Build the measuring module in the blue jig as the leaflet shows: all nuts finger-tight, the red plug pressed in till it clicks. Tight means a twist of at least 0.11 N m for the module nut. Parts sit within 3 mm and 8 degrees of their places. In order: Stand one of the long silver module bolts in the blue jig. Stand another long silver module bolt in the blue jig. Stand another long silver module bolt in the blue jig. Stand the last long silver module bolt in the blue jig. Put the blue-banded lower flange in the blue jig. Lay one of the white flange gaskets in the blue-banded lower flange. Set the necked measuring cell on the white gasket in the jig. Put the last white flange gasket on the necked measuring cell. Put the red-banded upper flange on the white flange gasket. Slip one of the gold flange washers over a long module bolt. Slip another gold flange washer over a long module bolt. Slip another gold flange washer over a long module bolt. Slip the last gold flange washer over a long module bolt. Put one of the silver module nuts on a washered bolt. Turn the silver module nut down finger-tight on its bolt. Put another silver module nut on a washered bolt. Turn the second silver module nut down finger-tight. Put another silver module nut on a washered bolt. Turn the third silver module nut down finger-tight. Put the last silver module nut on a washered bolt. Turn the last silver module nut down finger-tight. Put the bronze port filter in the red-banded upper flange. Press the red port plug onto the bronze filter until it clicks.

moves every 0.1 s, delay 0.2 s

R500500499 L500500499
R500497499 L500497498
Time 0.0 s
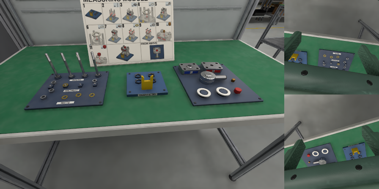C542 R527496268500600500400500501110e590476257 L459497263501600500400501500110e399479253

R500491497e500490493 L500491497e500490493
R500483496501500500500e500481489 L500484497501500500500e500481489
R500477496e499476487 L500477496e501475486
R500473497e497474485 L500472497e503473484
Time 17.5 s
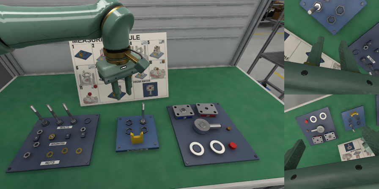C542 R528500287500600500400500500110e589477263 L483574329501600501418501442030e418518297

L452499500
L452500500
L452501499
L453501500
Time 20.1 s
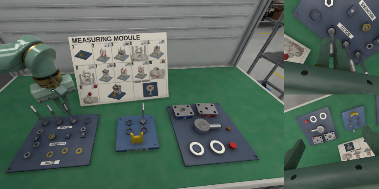C542 R528500287500600500400500500110e589477263 L432593330501600500418501443009e383529277

L502481499
L506478499
L514481498
L522487496
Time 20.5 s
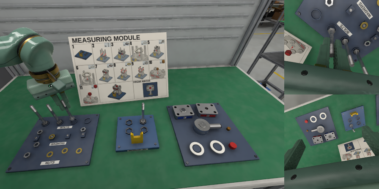C542 R528500287500600500400500500110e589477263 L432587330501600501418501443009e383527277

L529493495
L534497495
L541499494
L546500493500500499500
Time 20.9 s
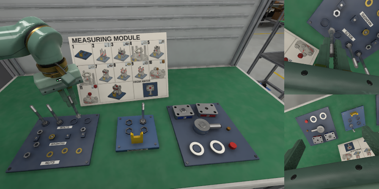C542 R528500287500600500400500500110e589477263 L442583328500600500418500443009e387524280

L548499493
L548499493
L548499492
L547500492
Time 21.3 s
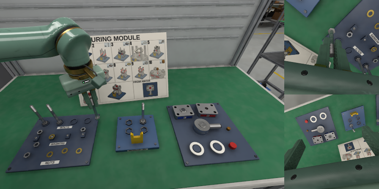C542 R528500287500600500400500500110e589477263 L462582326501600500418501442009e398523289

L547500493
L546500493
L543499494
L538499494
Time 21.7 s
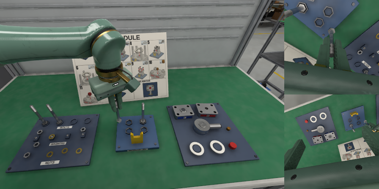C542 R528500287500600500400500500110e589477263 L482583323501600500418500442009e413523297

L531499494
L524500495
L518504497
L513508498e511509503
